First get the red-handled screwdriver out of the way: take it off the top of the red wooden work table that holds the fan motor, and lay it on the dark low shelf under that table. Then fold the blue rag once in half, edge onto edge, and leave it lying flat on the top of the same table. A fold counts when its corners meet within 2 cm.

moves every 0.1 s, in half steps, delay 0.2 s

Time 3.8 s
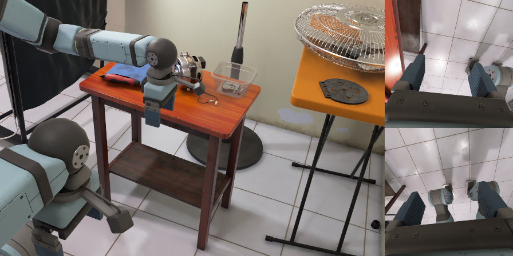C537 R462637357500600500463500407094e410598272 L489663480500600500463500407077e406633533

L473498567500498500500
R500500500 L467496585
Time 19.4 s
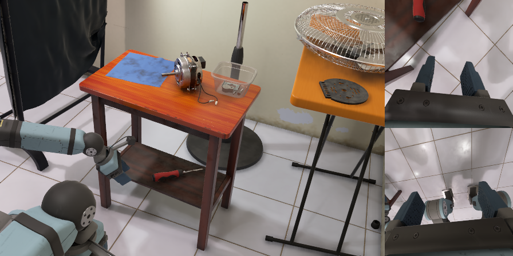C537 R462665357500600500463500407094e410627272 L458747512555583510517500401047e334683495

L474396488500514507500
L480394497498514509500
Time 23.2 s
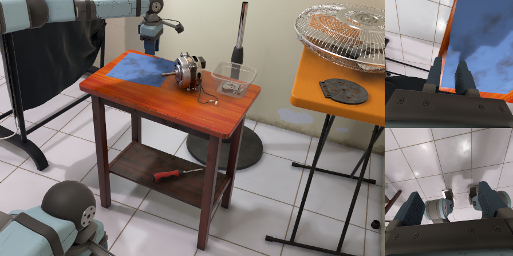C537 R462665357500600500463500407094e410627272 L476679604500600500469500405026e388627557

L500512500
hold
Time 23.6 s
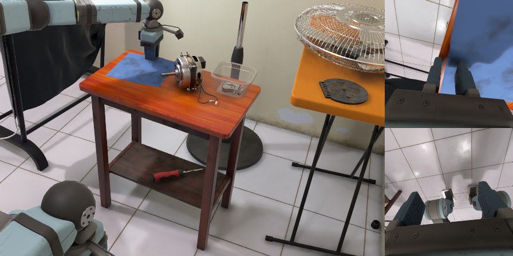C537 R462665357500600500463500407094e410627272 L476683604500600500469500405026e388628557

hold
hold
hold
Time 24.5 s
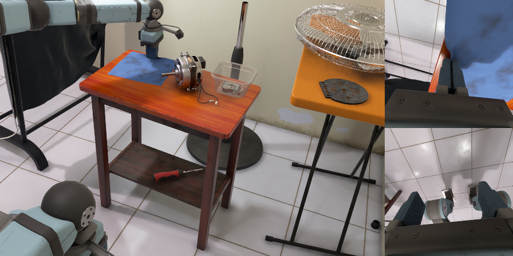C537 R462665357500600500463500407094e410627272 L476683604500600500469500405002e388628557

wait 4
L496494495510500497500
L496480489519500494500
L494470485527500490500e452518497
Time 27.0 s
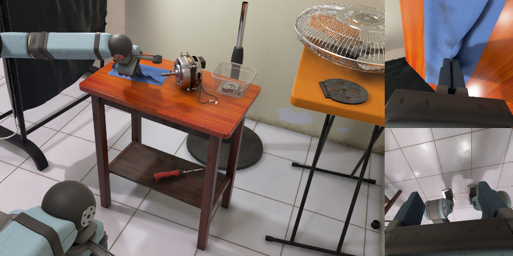C537 R462665357500600500463500407094e410627272 L464680567519579559475562425002e355650544

hold
hold
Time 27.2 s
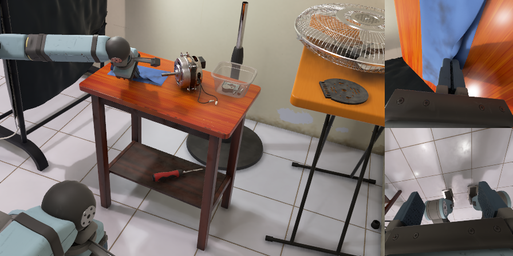C537 R462665357500600500463500407094e410627272 L463681565519579558475562425002e354650544

hold
L500498500500500500512
L500496500
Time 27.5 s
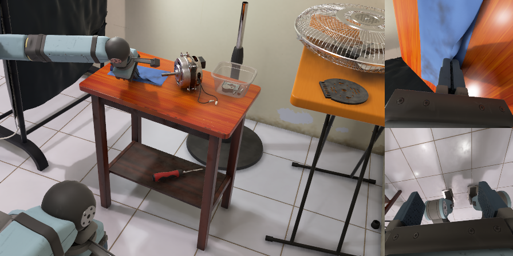C537 R462665357500600500463500407094e410627272 L463681565519579558475561425002e354650544

hold
L500496497
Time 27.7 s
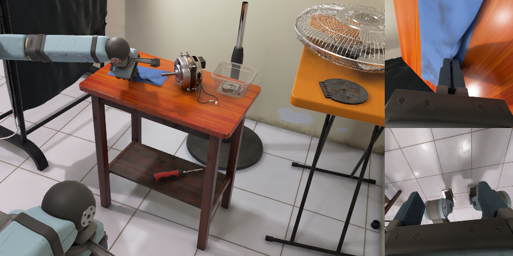C537 R462665357500600500463500407094e410627272 L463680565519579558475561425013e354650544

L497488488
L491474476497500500520
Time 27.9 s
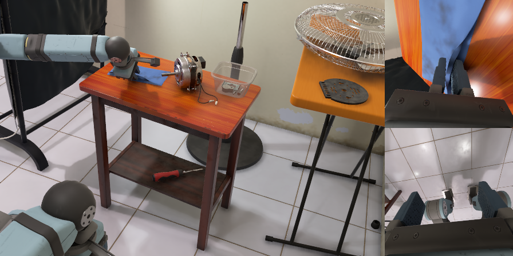C537 R462665357500600500463500407094e410627272 L463680565519579558475561425014e354650544

L486456462488500503500
L482442454478498506530
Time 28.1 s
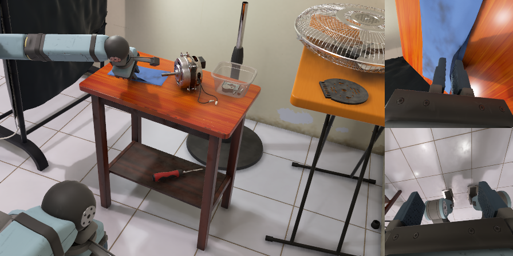C537 R462665357500600500463500407094e410627272 L462677562519579558475561425034e354650544

L467436461470492510500e502500501
L449436472464488511530e494504495
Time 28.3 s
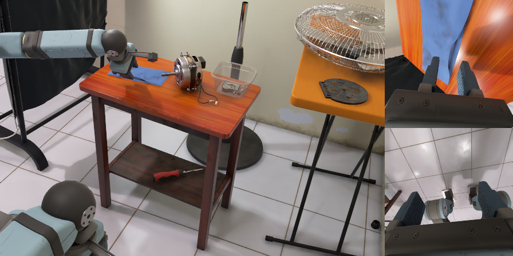C537 R462665357500600500463500407094e410627272 L460671557517584551475554420055e354650544

L438444486466484509500
L435456497470480507509e479504492
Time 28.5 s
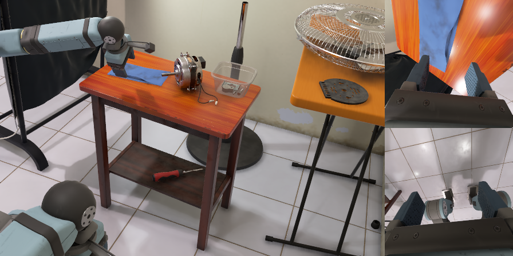C537 R462665357500600500463500407094e410627272 L454663554512591540476542412085e353650543

L449468502478484506500e478492499
L464478501485490504500e482484504
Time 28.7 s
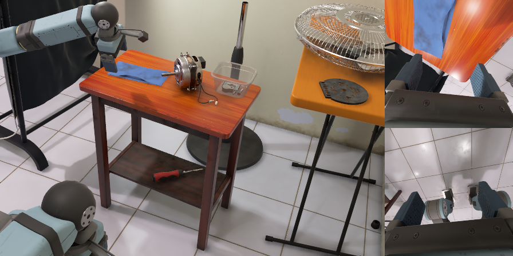C537 R462665357500600500463500407094e410627272 L447658553507595530482531407094e351651542

L482490501493494502500e489486504
Le499494502
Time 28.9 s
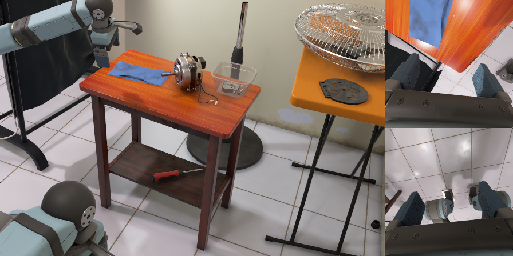C537 R462665357500600500463500407094e410627272 L443656553505597525485525404094e349650542

L500500500499498502500
hold
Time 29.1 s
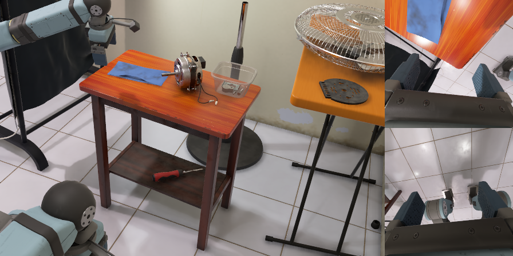C537 R462665357500600500463500407094e410627272 L443655553504597524486524404094e348649542

L500500500500500500500
hold
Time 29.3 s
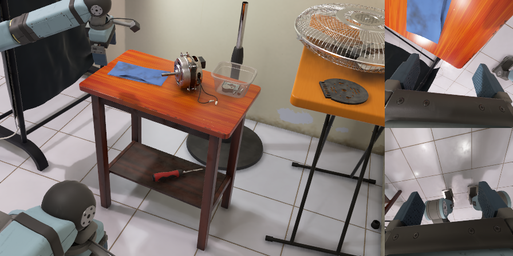C537 R462665357500600500463500407094e410627272 L443655553503597523487524404094e349649542

hold
hold
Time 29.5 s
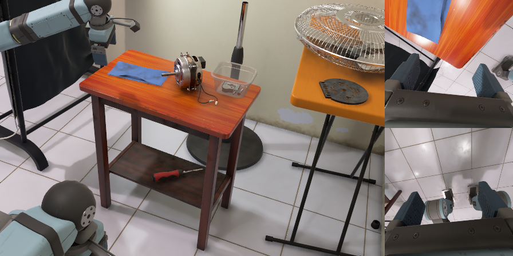C537 R462665357500600500463500407094e410627272 L443655553503597524486524404094e349649542

hold
hold
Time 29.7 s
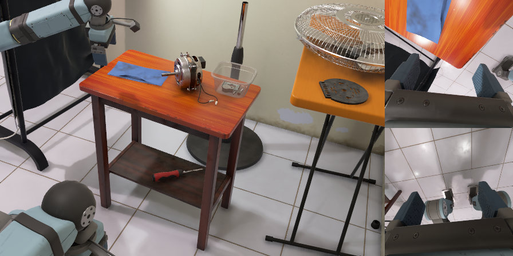C537 R462665357500600500463500407094e410627272 L443655553503597524486524404094e349649542

hold
hold
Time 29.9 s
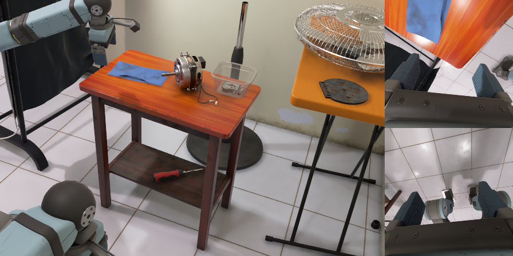C537 R462665357500600500463500407094e410627272 L443655553503597524486524404094e349649542

hold
hold
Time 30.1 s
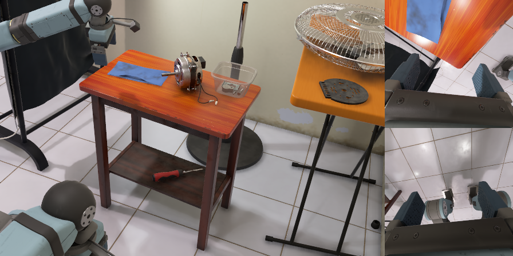C537 R462665357500600500463500407094e410627272 L443655553503597524486524404094e349649542

done
